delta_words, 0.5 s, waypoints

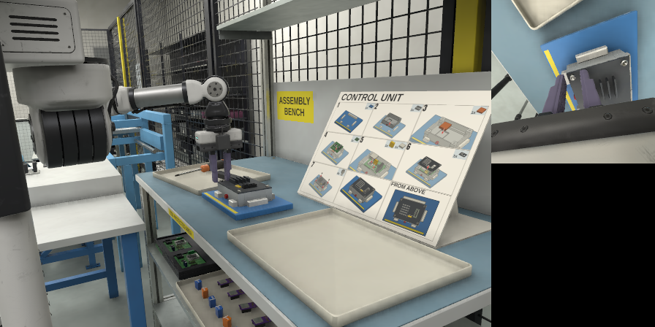R -74 230 966, 0 100 0, 93 0 36, 22. Base. Camera 1145, -1 20 98, 100 5 0

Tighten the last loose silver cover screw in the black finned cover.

R right 1 up 8 tipaway 0 close 9 B500500500
